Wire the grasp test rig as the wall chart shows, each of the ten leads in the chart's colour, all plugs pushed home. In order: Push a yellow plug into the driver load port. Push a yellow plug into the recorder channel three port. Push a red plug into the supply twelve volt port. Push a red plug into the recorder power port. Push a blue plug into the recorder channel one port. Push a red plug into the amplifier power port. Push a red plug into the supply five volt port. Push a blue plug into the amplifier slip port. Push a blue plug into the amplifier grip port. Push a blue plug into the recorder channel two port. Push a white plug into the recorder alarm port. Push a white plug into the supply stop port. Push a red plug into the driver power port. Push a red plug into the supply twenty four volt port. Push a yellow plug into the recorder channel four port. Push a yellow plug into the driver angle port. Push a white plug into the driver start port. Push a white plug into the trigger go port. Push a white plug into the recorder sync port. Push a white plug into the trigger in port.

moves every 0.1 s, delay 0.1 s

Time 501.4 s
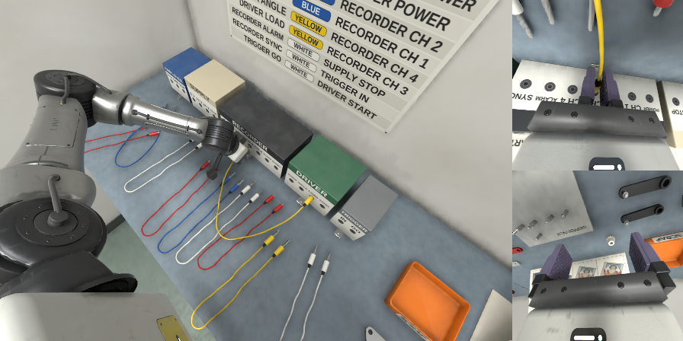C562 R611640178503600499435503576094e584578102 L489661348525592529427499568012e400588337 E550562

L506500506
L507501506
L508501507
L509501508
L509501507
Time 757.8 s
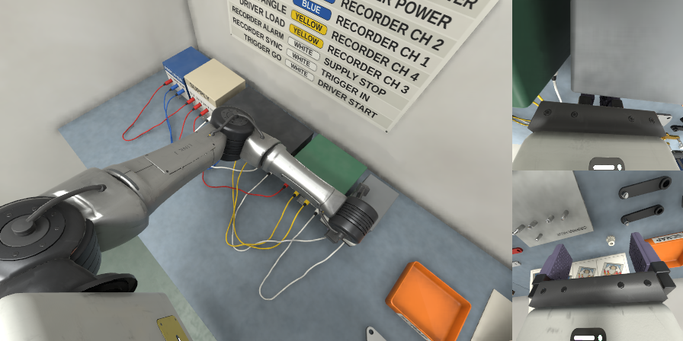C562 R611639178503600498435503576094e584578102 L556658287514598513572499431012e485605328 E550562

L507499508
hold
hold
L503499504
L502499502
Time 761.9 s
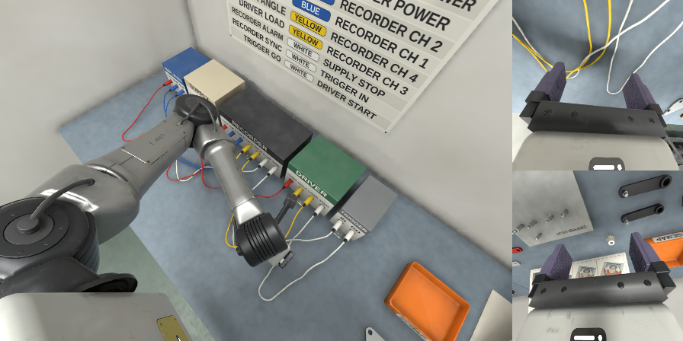C562 R609643183503600499435503576094e582581107 L508649280515598513572498431093e461609343 E550562

hold
hold
hold
hold
hold
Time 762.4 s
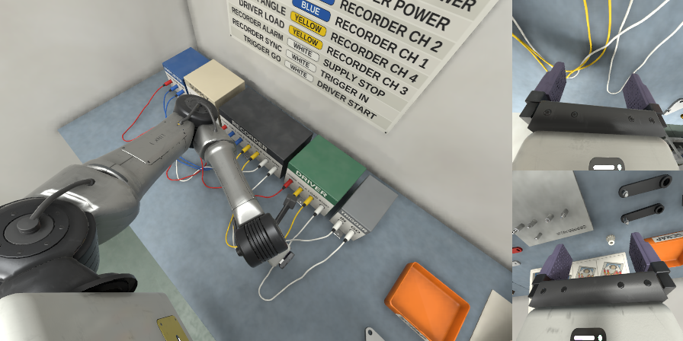C562 R609643183503600499435503576094e582581107 L508650280515598513572498431093e461609343 E550562

hold
hold
hold
hold
hold
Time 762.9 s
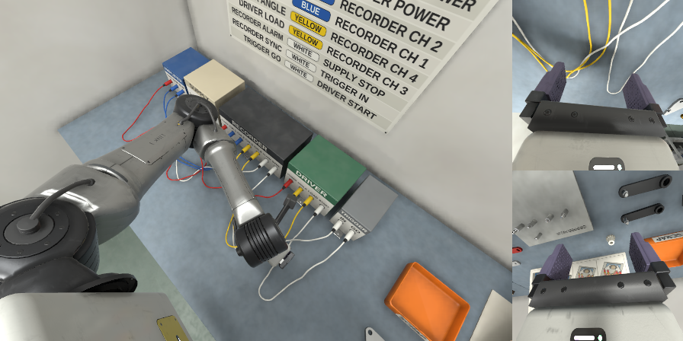C562 R609643183503600499435503576094e582581107 L508650280515598513572498431093e461609343 E550562

done
